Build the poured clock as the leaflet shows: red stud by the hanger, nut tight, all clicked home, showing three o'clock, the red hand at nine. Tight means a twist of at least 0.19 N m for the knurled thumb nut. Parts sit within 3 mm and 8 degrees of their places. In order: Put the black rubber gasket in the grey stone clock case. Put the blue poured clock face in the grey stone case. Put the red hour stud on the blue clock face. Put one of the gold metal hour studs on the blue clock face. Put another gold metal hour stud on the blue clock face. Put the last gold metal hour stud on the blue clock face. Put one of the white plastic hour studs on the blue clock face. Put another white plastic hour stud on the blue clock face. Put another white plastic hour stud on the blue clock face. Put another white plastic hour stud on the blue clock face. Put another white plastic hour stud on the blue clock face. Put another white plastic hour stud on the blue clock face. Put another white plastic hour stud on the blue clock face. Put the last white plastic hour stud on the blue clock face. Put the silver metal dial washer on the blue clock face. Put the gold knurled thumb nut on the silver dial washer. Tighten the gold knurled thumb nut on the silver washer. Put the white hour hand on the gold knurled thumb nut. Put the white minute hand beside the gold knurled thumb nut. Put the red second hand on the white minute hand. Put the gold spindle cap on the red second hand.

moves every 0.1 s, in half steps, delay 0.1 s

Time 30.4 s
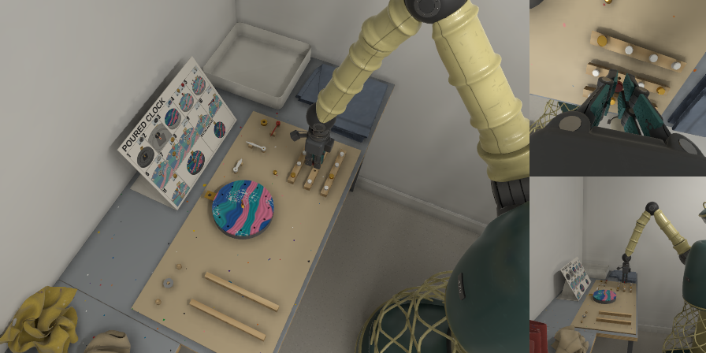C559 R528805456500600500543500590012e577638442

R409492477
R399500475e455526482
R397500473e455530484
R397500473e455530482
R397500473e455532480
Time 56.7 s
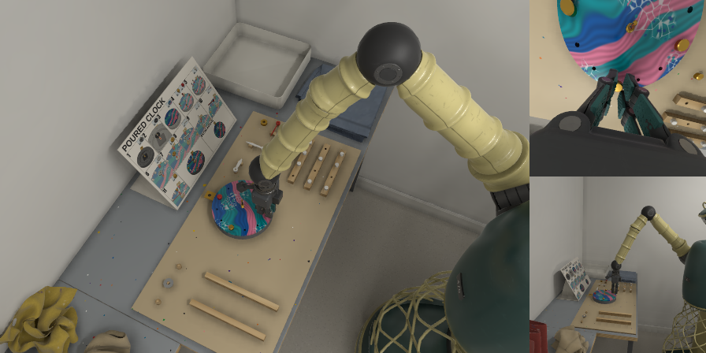C559 R492811414500600500543500590012e551648411

hold
hold
R498502496
R496506492
R496516494
R498526496
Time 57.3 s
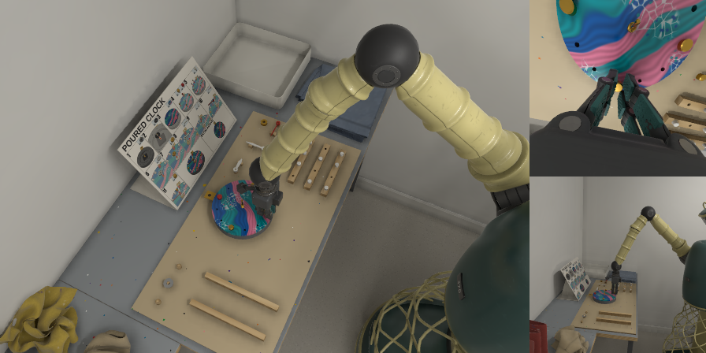C559 R492812413500600500543499590012e550649410

R498528500
R500518500
R500508500
hold
hold
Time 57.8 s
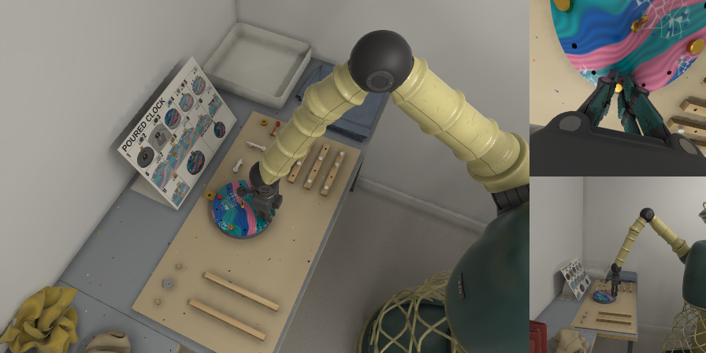C559 R492816413500600500543500590012e548652410

R500508500500500500514
R500508500500500500509
hold
hold
R498498500
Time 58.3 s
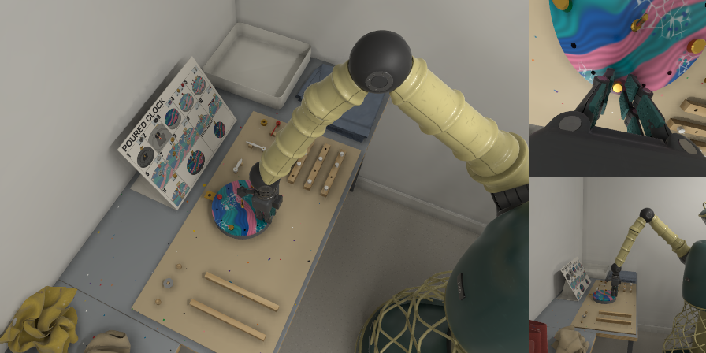C559 R492816413500600500543500590021e548652410

R498482500
R502468502
R510460507
R525470519
R542484538
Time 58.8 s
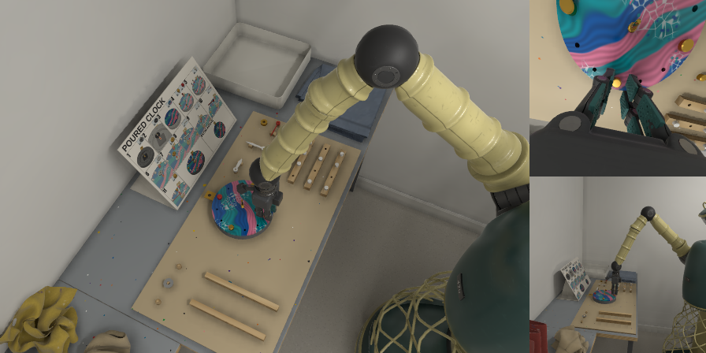C559 R494809415500600500543500590021e553646411

R561496557
R575498568
R582500570
R582500572
R578500570
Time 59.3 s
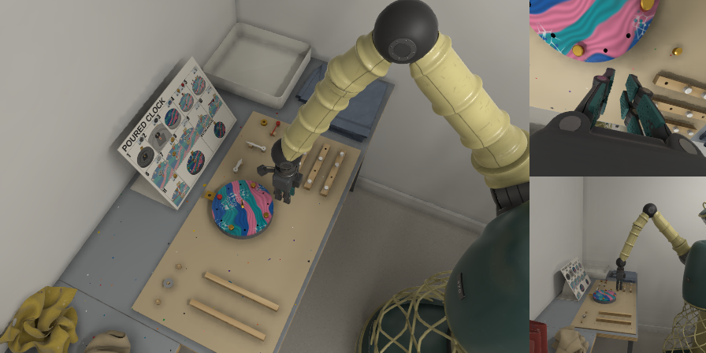C559 R514809432500600500543500590021e563641425

R575498568
R563504555
R546512540
R529528526
R511546511
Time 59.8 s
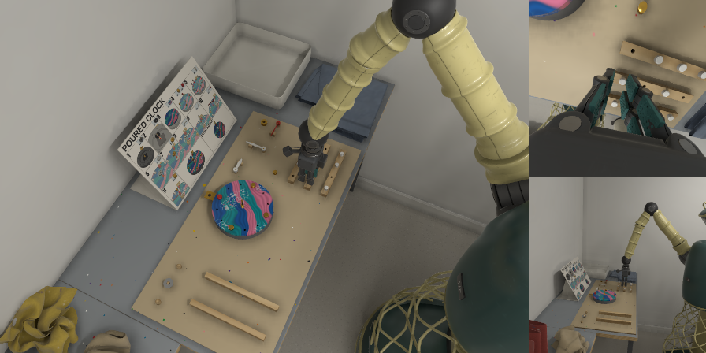C559 R528811445500600500543500590021e569641435

R504548502
R500534500500500500500
R500518500
hold
hold
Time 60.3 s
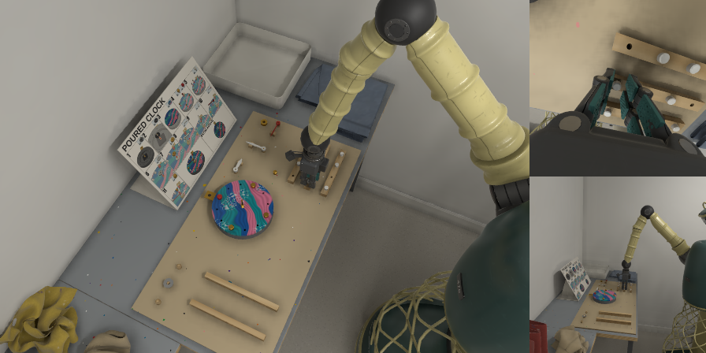C559 R529820447500600500543500590021e563647437

hold
hold
R500498498500500500478
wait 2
R500500500
hold
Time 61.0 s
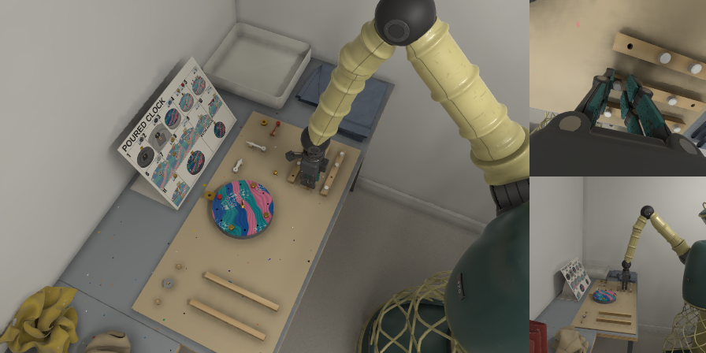C559 R529820446500600500543500590021e563647437

hold
hold
hold
R500498500
R500484500
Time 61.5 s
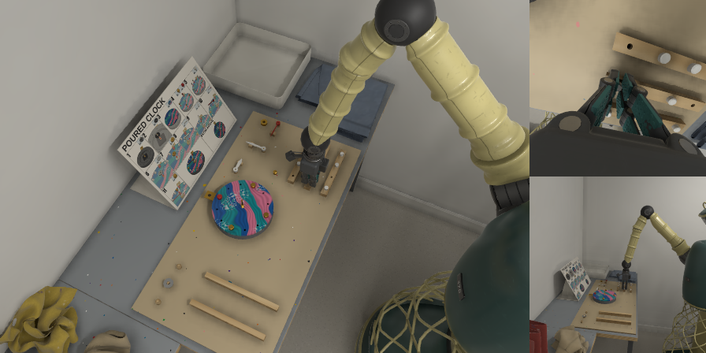C559 R529820446500600500543500590008e563647437

R500466500
R498444498
R490434497e546456494
R464446496e528472493
R436468493e498496492
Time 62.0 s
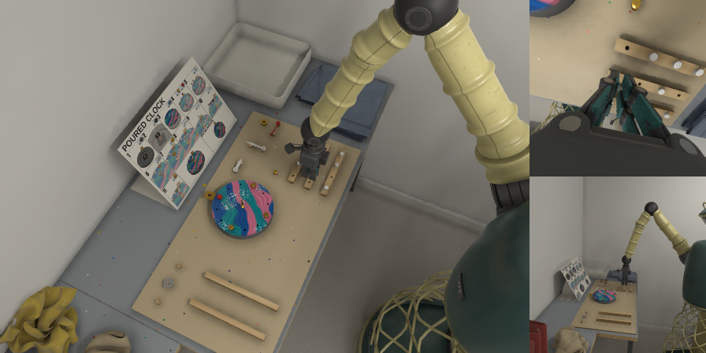C559 R524806446500600500543500590008e572638435

R408488489e475516489
R393498486e459530488
R389502484e455536488
R389500486e453538487
R389500486e453540487
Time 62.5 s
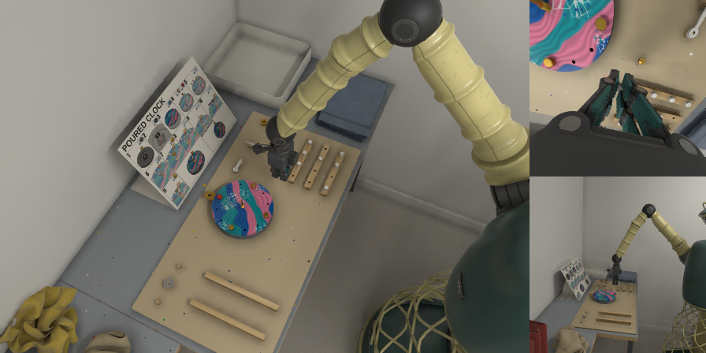C559 R498805443501600500543500590008e561646431

R387500486e453542487
R389502486e453546485
R391500486e455548486
R403500487e461546488
R420502490e466540490
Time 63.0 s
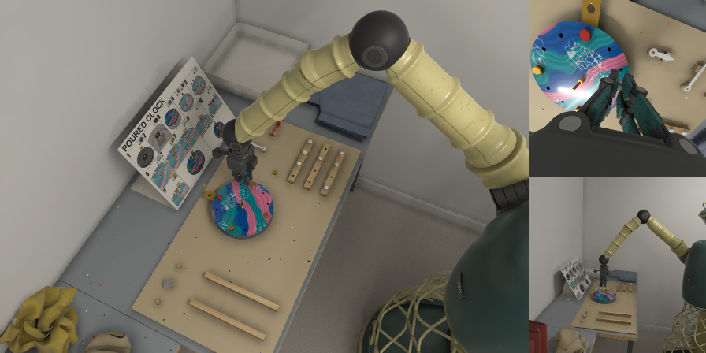C559 R467805439501600500543500590008e549658428

R448512493e472532493
R470520496e480526497
R488524497e486520499
R496520500e492514500
R502512500e496506500
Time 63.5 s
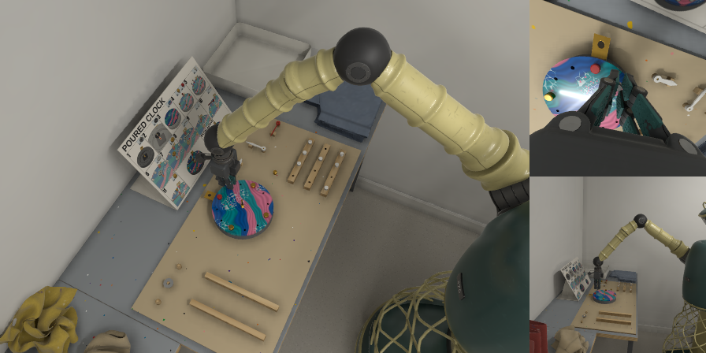C559 R461810439500600500543500590008e544665427

Re500502500
hold
hold
R498506496
R498514496
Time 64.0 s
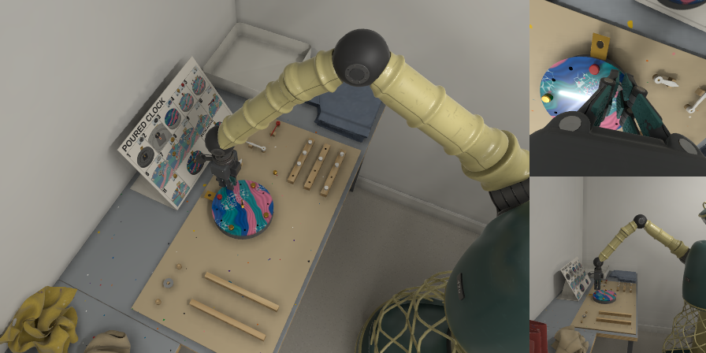C559 R461811438500600500543500590008e543666426

R500522498
R500524498
R500520498
R500514500
R500508500
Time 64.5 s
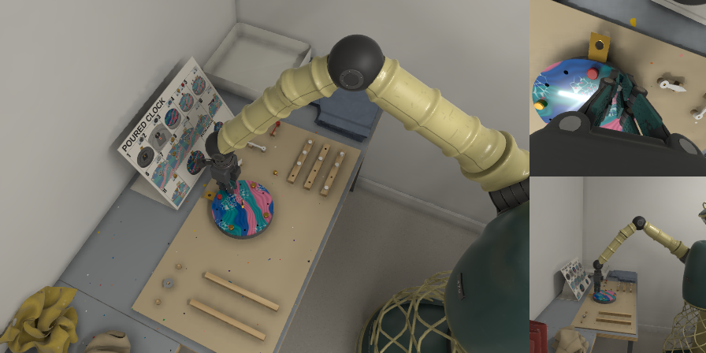C559 R461816438500600500543500590008e541669426

hold
hold
R500508500500500500514
hold
hold
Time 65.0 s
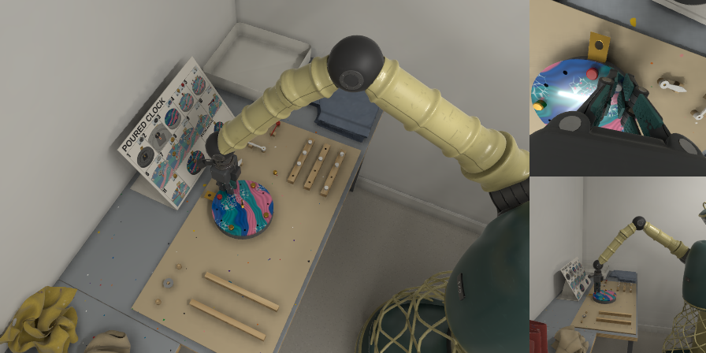C559 R461816438500600500543500590021e541669426

R500504498
R500494498
R500480498
R504466500
R514460505
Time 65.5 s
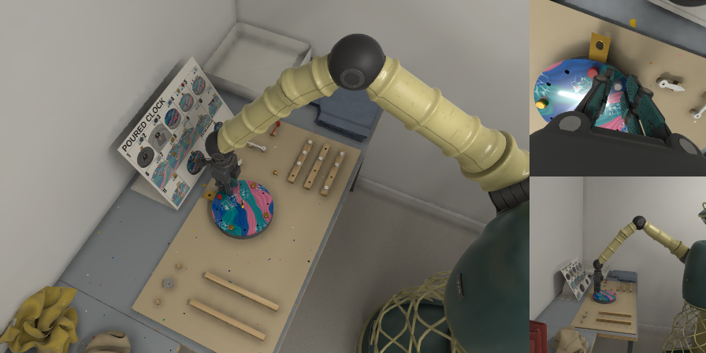C559 R461813438500600500543500590022e543666426

R531468514
R559486525
R582496536
R596498543e546460540
R602498543e550462543
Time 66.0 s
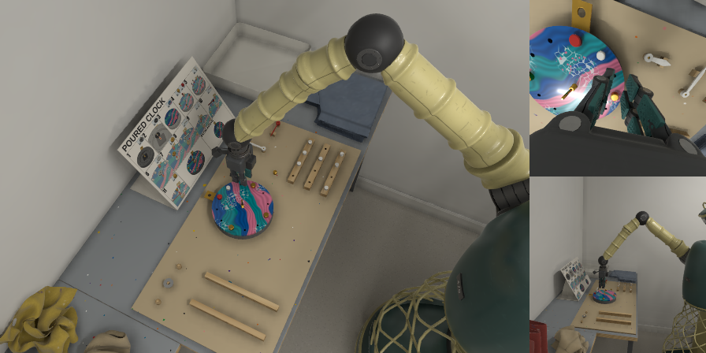C559 R478809446500600500543500590022e552656432

R604498544
R604498546
R604498544
R602500543
R596498541
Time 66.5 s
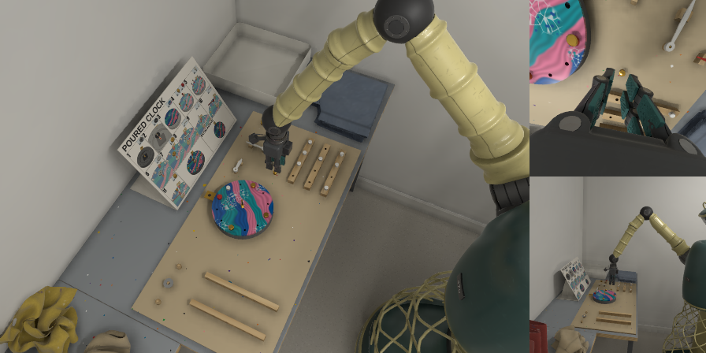C559 R509809459499600500543500590022e566647442

R582504534
R563512527
R539528516
R518546507
R506550502
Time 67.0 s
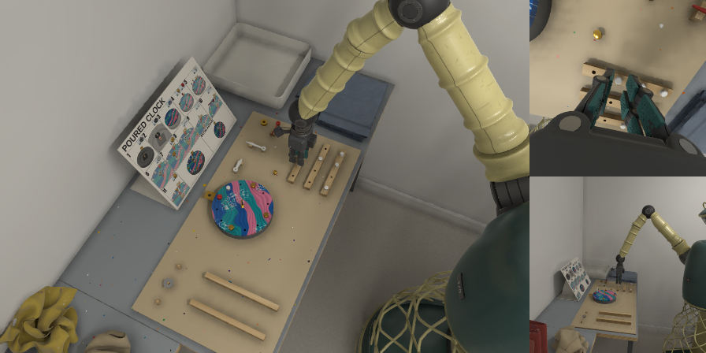C559 R521814464500600500543500590022e570648448

R500536500
R500518498
hold
R500500498
hold
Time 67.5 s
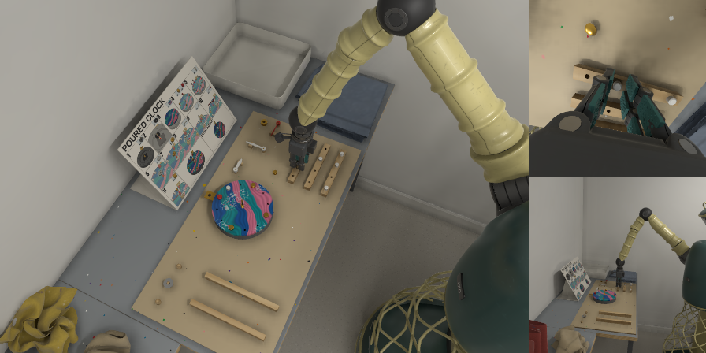C559 R521820464500600500543500590022e566651449

hold
hold
R500498500500500500478
hold
hold
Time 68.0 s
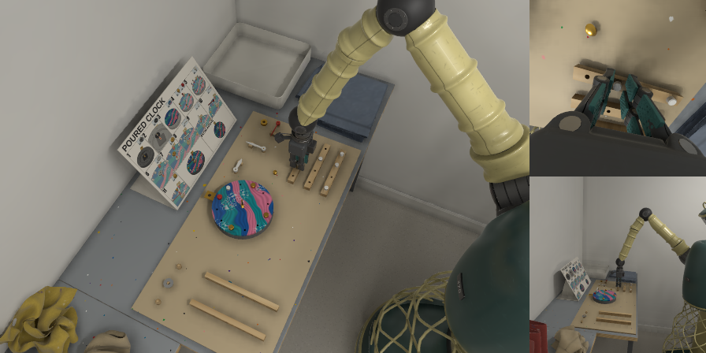C559 R521820464500600500543500590008e566651449

R500500498
R500498498
R500484498
R500468500
R500444498
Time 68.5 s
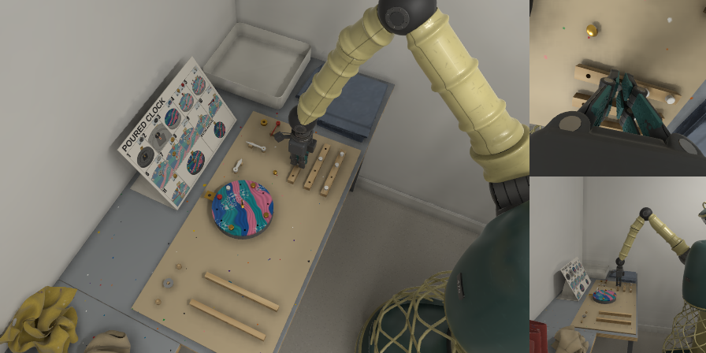C559 R520817464500600500543500590008e568649448

R496430496e544454492
R483436487
R463456474
R438478459
R419492448
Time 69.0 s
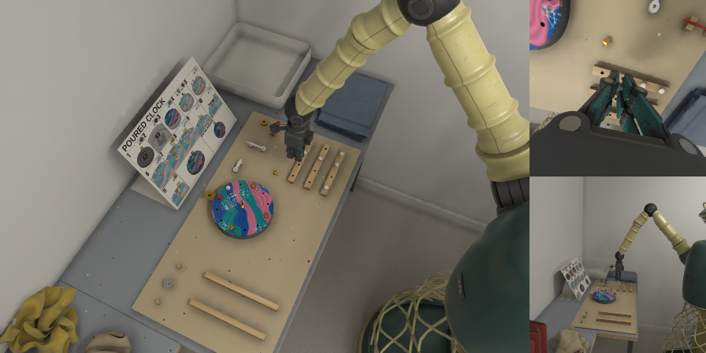C559 R513803459500600500543500590008e572642442

R413500441
R411500441
R411500441
R411500441
R409500441
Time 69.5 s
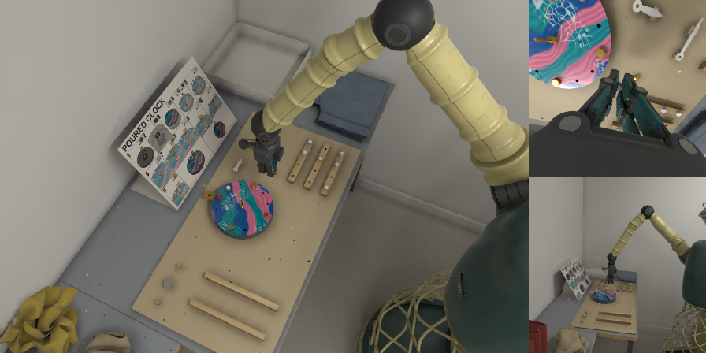C559 R489803443501600500543500590008e559648430

R411500441
R411500441
R411500441
R413500441e460536464
R419500446e462538468
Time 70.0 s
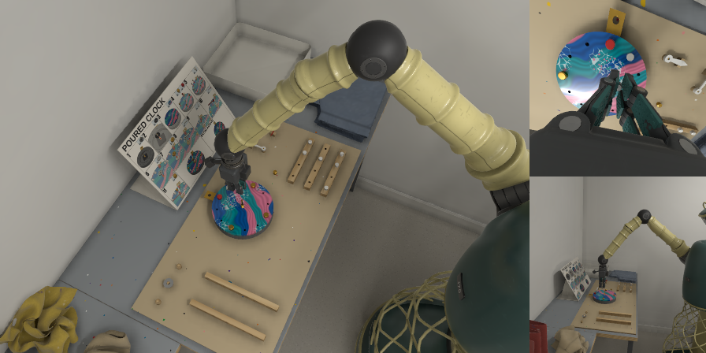C559 R465803428501600500543500590008e546657419

R432502454e467534472
R450506465e475528479
R469520478e479528487
R484532491e482528495
R496534498e486522499
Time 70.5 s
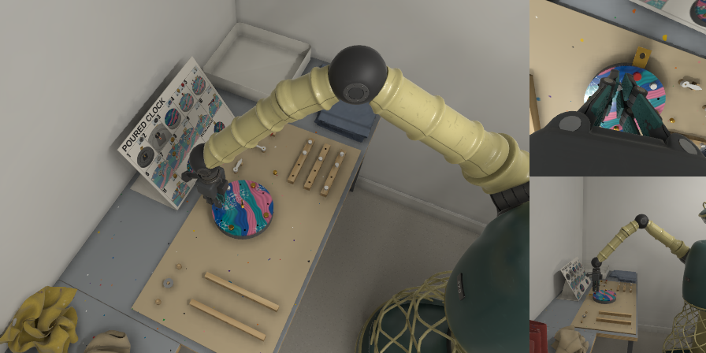C559 R452808420501600500543500590008e539666414

R500522500e492514502
R502510500
hold
hold
R500500500
hold
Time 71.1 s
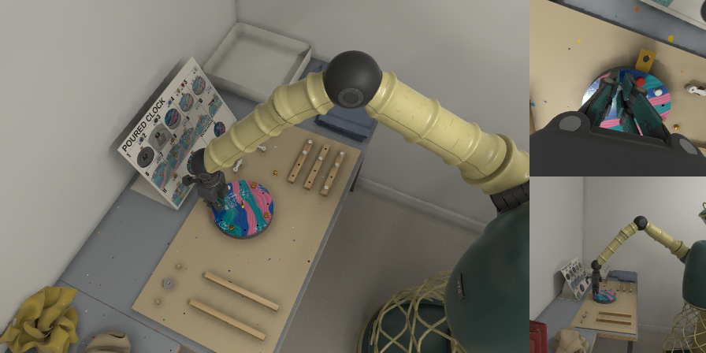C559 R452810420500600500543500590008e538668414

R500506498
R500512496
R500522496
R500526498
R502522500
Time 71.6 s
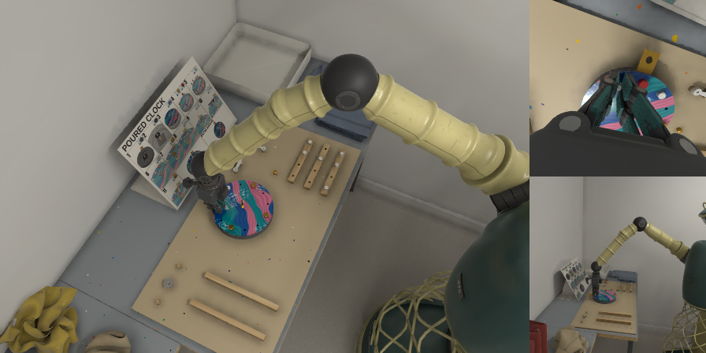C559 R452814419500600500543500590008e536671414

R502514500
R500510500
hold
hold
R500508500500500500514
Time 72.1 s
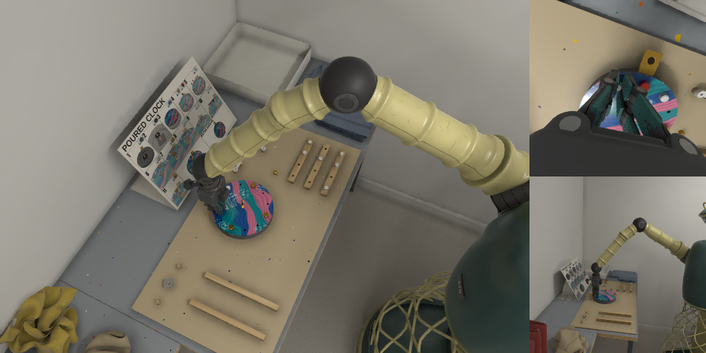C559 R453815419500600500543500590008e536671414

hold
hold
hold
R500494498
R500478498
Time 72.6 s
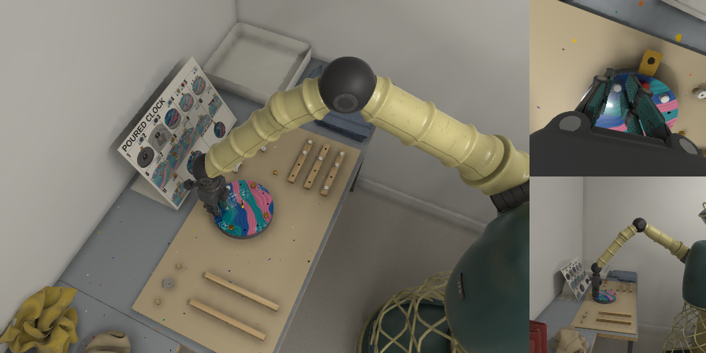C559 R453815419500600500543500590022e536671414

R500454500
R502432500
R514432503
R536452508
R563474515
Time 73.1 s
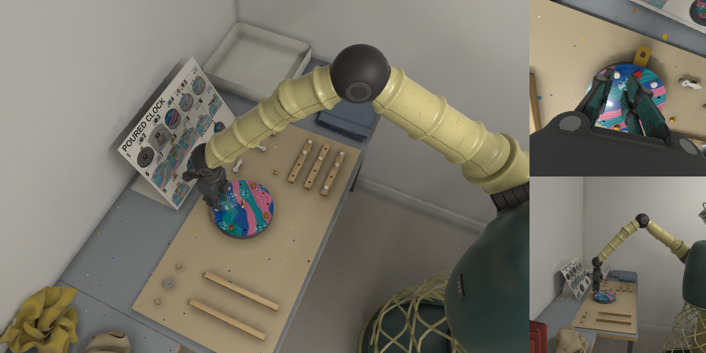C559 R458801420500600500543500590022e543660414

R587488521
R605496524
R613498526
R613498526e551452527
R611500526e549456527
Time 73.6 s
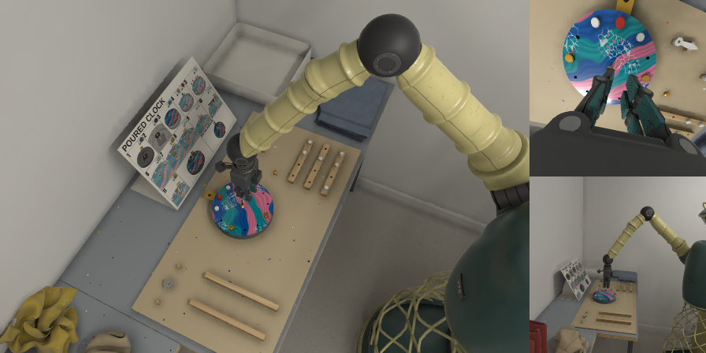C559 R486800427499600500543500590022e556646419

R613500526e547460523
R613498524e549462521
R611498524
R611498526
R611498526
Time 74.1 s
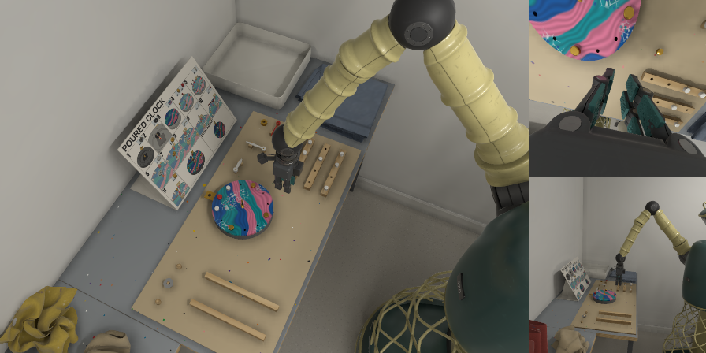C559 R513800433499600500543500590022e569636425

R611500526
R605502524
R593508521
R571526516
R548552511
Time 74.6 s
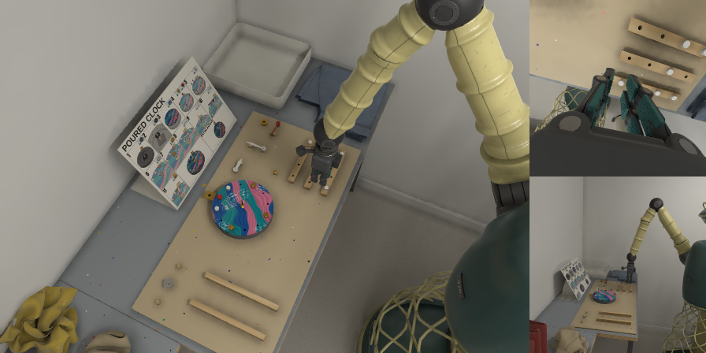C559 R539803439499600500543500590022e578631430

R524570505
R508570502
R502556500
R500538498
R500520498
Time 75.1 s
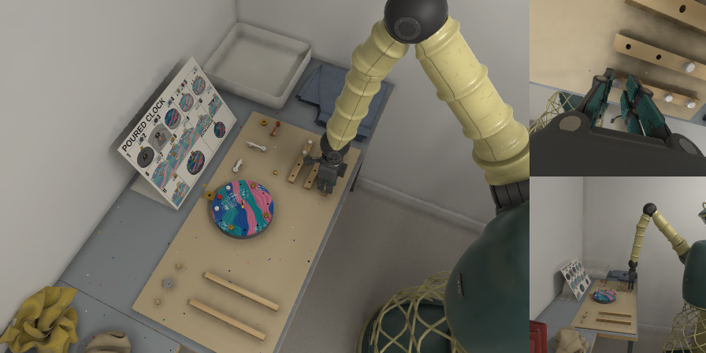C559 R542820440500600500543500590022e565643432

hold
hold
hold
hold
R500500498500500500478
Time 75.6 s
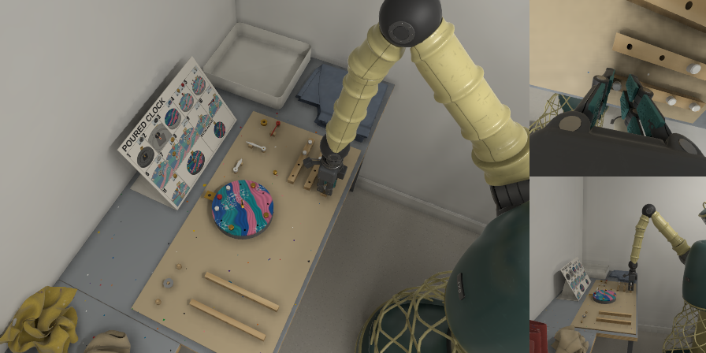C559 R542820440500600500543500590022e564644432

hold
hold
hold
R500490500
R500474500
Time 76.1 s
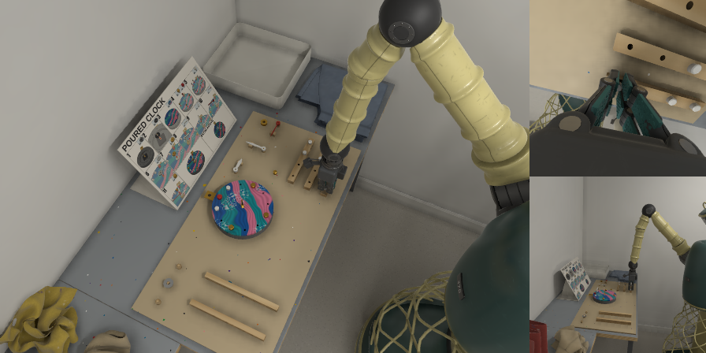C559 R542819440500600500543500590008e564643432

R498454500
R494436500
R476438501500502500500
R446458501500504498500
R416480502500506498500e492506500
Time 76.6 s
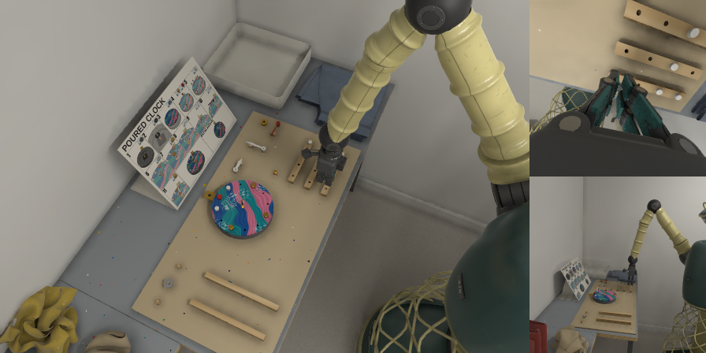C559 R537806440500600500544500590008e574634430

R394496502500508500500
R386500504500508502500
R386500504500508502500
R386500502500508502500
R384500502500508502500
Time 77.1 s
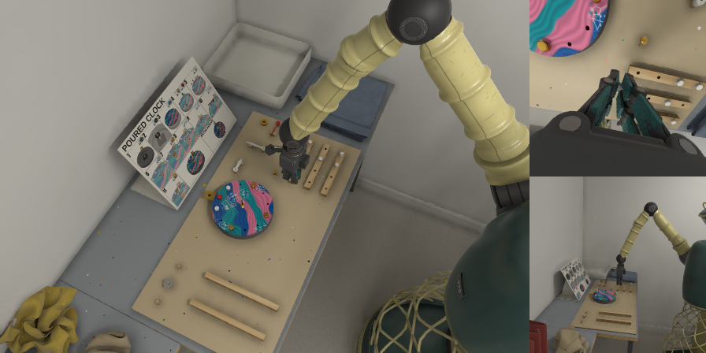C559 R507805441501600500551500586008e564642429

R384500504500508502500
R384500504500508502500
R394500502500508502500
R406500501502506502500
R430506502502504502500
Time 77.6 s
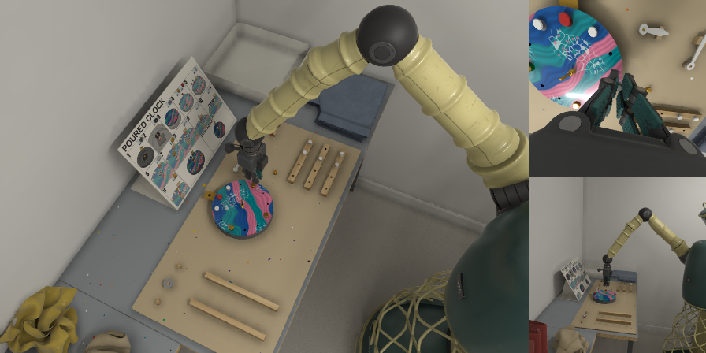C559 R475805442501600500557500582008e552654426

R456516502500504502500
R478524501
R492524500
R500518498
hold
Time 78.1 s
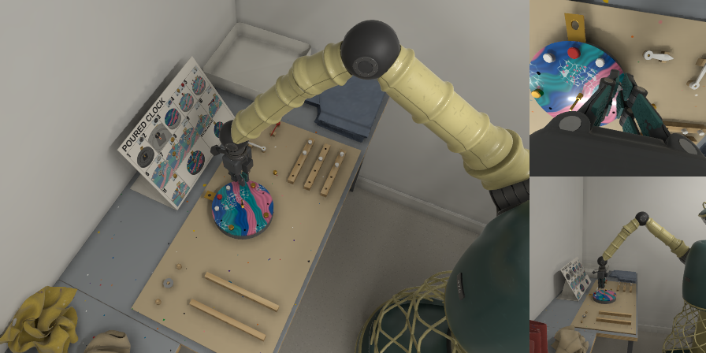C559 R471810442500600500558500581008e547660426

hold
hold
hold
R498506500
R498514498
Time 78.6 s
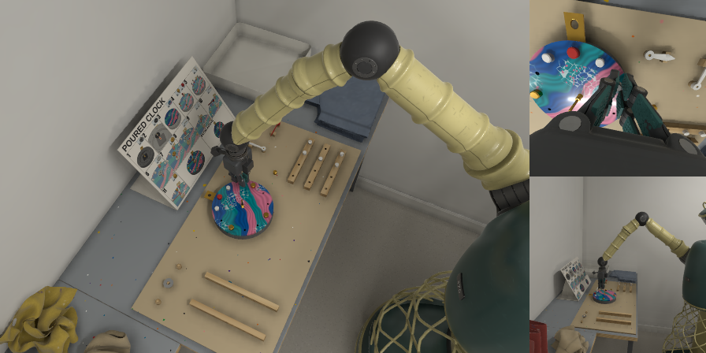C559 R471811442500600500558500581008e547660426

R498522498
R500526498
R500522500
R500514500
hold
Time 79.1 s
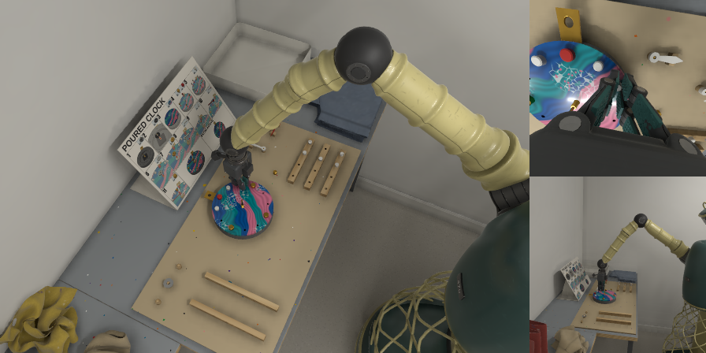C559 R471816442500600500558500581008e544664426

hold
R500508500500500500514
hold
hold
hold
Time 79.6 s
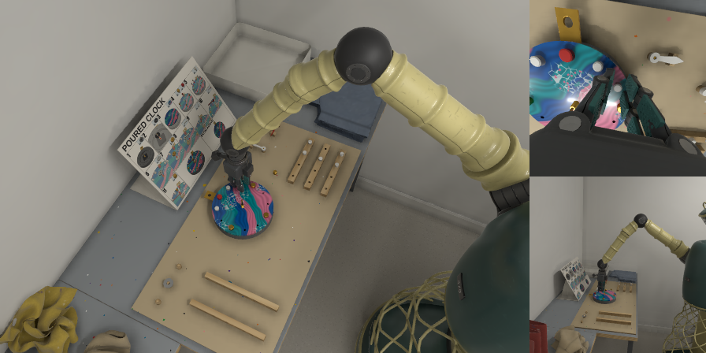C559 R471816442500600500558500581022e544664426

R500496500e504498504
R500480500e510488503
R504466502e516478501
R512458505e520470501
R529470516500496498500e523472511
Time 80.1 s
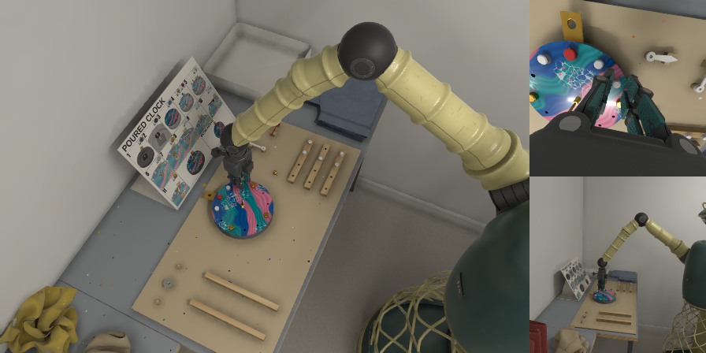C559 R472810443500600500558500581022e548660427

R552486531500494498500e533472528
R576498546500494500500
R589498555500492500500
R597498555500492500500
R597498557500492500500
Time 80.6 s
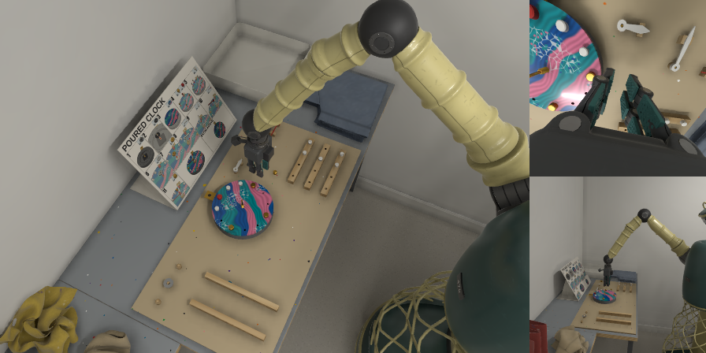C559 R492809455500600500553500585022e559652438

R595498557500492498500
R595498557500490498500
R593500555500490498500
R589498553500492500500
R576502544500494498500
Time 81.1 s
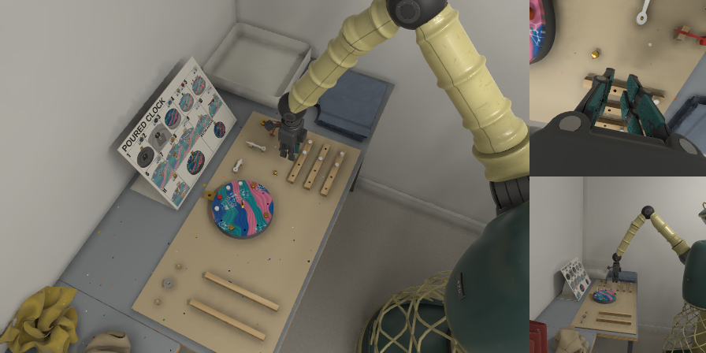C559 R517809470499600500546501589022e574646451

R558512533502496498500
R535528522502496498500
R516544509
R504548502
R500536500
